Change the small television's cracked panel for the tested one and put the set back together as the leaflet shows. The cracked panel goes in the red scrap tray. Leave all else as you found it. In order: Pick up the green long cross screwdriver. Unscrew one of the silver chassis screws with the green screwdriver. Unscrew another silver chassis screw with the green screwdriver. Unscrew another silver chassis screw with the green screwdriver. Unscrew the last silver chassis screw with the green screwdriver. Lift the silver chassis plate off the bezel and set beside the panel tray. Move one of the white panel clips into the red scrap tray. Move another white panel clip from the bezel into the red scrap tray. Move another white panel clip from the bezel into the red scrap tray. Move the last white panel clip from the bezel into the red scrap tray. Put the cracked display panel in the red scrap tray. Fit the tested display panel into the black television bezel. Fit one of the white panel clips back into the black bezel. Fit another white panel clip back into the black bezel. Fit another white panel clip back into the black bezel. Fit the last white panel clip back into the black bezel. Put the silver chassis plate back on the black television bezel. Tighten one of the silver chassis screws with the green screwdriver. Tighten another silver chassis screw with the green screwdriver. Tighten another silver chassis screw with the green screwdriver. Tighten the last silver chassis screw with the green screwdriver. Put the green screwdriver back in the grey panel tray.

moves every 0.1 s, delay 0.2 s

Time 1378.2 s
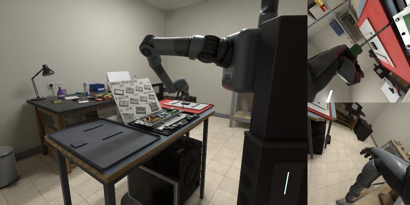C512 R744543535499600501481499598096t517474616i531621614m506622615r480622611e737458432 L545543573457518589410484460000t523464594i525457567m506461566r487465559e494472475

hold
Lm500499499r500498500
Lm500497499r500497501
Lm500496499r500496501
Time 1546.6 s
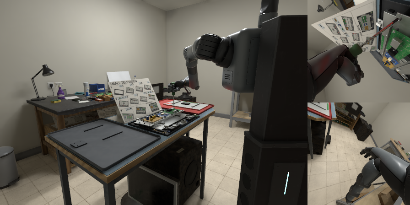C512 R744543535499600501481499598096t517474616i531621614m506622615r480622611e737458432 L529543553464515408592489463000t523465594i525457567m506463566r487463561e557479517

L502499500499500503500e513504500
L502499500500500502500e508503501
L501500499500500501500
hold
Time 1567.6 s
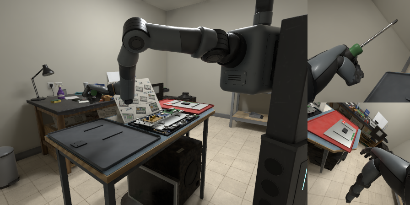C512 R674543584499600500437499577096t517474616i531621614m506622615r480622611e717458490 L407541460433573486569569522000t523465594i525457567m506462567r487463560e483471403

L480503490505486485500
L481503491506486485500
L482503492507487484500
L484504492508488484500
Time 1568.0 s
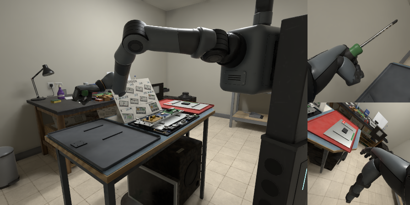C512 R673543584499600500437499577096t517474616i531621614m506622615r480622611e717458490 L399543455456587478575549544000t523465594i525457567m506462567r487463560e482472408

L487504491508489484500
L489503491509490483500
L492503492509491484500
L495504494509493487500
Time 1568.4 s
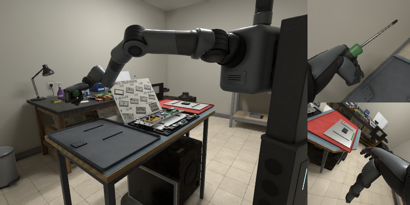C512 R674543584499600500437499577096t517474616i531621614m506622615r480622611e717458490 L393546451482597482574525563000t523465594i525457567m506462567r487463560e482475415

L498504495507496490500
L500503496505497493500
L501501498503498496500
hold
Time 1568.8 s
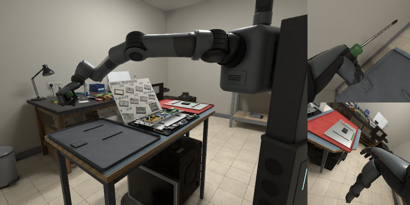C512 R673543584499600500437499577096t517474616i531621614m506622615r480622611e717458490 L391548449505600495569501572000t523465594i525457567m506462567r487463560e482479421

hold
hold
R500502500 L499501500
R500507500e500507500 L499506500e500504502
R500514500e500516499 L500514500e500511501
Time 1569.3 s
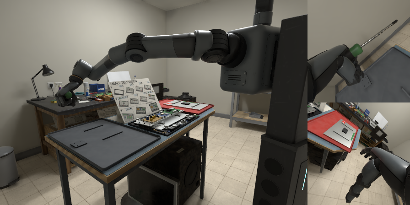C512 R674543584499600500437499577096t517474616i531621614m506622615r480622611e717458490 L392548449508600497568496573000t523465594i525457567m506462567r487463560e482480422

R500521500e500522499 L501521500e500520499
R500526500e500523501 L500525500e500524500
R500526500e499521502 L500525500e500524501
R500523500e500521501 L500523501e500522501
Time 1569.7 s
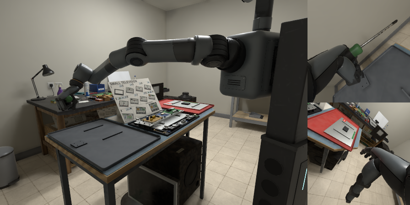C512 R674549584499600500437499577096t517474616i531621614m506622615r480622611e717464490 L392554449508600497568496573000t523465594i525457567m506462567r487463560e482485423

R501521499e500520500 L500521500e500520500
R500518500e500519500 L500518500e500519499
R500519500e500519500 L500518500e500519499
R500519500e500520500 L500519500e500519499
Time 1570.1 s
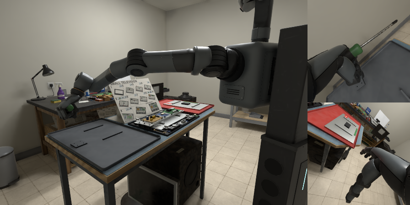C512 R673560584499600500437499577096t517474616i531621614m506622615r480622611e716473490 L391565449508600497568497573000t523465594i525457567m506462567r487463560e482495424

R500519500e500520499 L500519500e500519499
R500516500e501521497 L500515500e500517498
R501509500e501515497 L500508500e500511498
hold
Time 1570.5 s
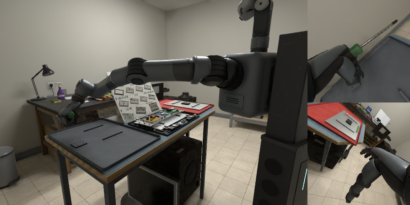C512 R673568584499600500437499577096t517474616i531621614m506622615r480622611e716482490 L391573449508600497568497573000t523465594i525457567m506462567r487463560e482503423

R501500499 L500499499
hold
hold
hold
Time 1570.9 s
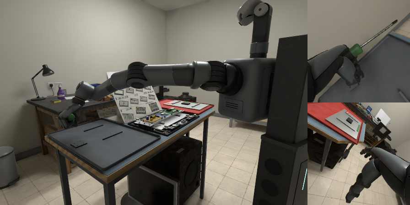C512 R674570584499600500437499577096t517474616i531621614m506622615r480622611e717485490 L391575449508600497568497573000t523465594i525457567m506462567r487463560e482506423

L501503500
L501506499
L501509499
L501510499
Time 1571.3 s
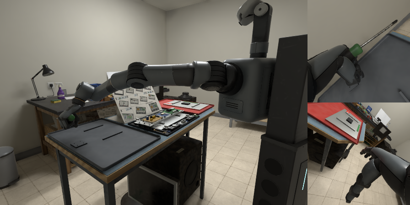C512 R674570584499600500437499577096t517474616i531621614m506622615r480622611e717485490 L392577449508600497568497573000t523465594i525457567m506462567r487463560e482506423

L501511499
L501510499
L501507500
L501505500
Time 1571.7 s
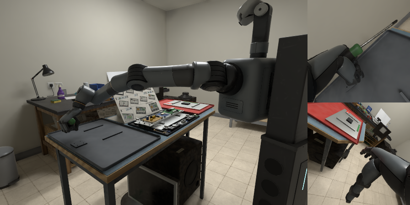C512 R674570584499600500437499577096t517474616i531621614m506622615r480622611e717485490 L392581448508600497568496573000t523465594i525457567m506462567r487463560e482508423

hold
hold
hold
Lt501489507i500502504m500500508r500500508
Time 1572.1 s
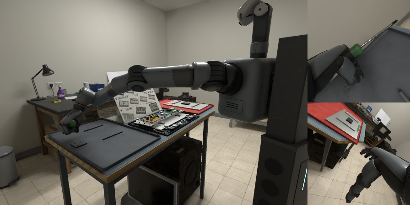C512 R674570584499600500437499577096t517474616i531621614m506622615r480622611e717485490 L392583448508600497568496573000t523465594i525457567m506462567r487463560e482510423

Lt501490508i500501505m500499508
Lt501492508i500500505m500499508r500500508
Lt499504511i500501505m500497510r500499509
Lt498507510i500502503m500501505r500498509
Lt498508510i500504501m500503503r500499507
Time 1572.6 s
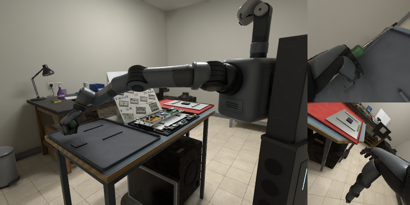C512 R674570584499600500437499577096t517474616i531621614m506622615r480622611e717485490 L392583448508600497568496573000t523456603i525457573m506461575r487463568e482509423

Lt499506507i499506499m500505501r500503503
Lt499505507i499506499m500504502r500505500
Lt499504506i499506498m500503503r500505500
Lt499503504i500504501m500502504r500504502
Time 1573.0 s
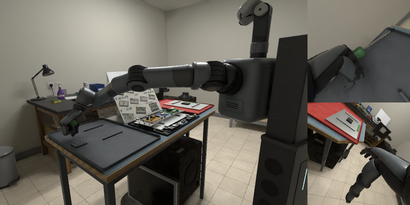C512 R674570584499600500437499577096t517474616i531621614m506622615r480622611e717485490 L392583448508600497568497573000t521465615i524463576m506465580r487464576e482509423

Lt499503503i500501504m500501504r500502503
Li500497509m500501504r500502504
Lt500501501i500496510r500501503
L500500500500502499500i500495510
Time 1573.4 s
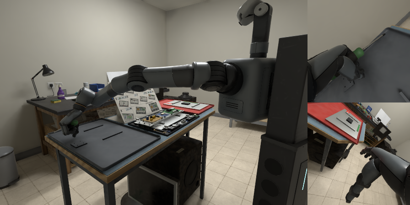C512 R674570584499600500437499577096t517474616i531621614m506622615r480622611e717485490 L392583448508600497568496573000t520470620i523467578m506467585r488468578e482509423

L500500501499504499500i500495509
L500500501498505498500
L500500501498506497500i500501500
L499500501498507497500i500504494
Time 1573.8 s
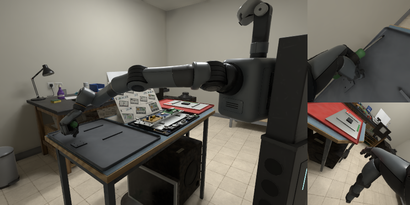C512 R674570584499600500437499577096t517474616i531621614m506622615r480622611e717485490 L392583449509599496571496570000t520470621i524461591m506468587r488469581e482509423

L499501501498508497500i500505491
L499500501498507497500i500505490
L499500501498506498500i500503492
L500500501499505498500
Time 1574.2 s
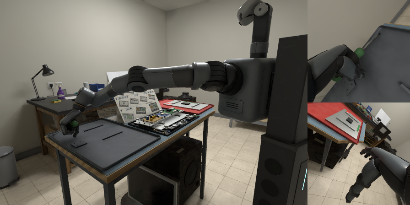C512 R674570584499600500437499577096t517474616i531621614m506622615r480622611e717485490 L392583449513599491578495563000t520470621i524464585m506468587r488469581e482510424

L500500501i500500499
L499499500500502499500i500498504
L500500500500501500500i500496508
L500500500i500495509
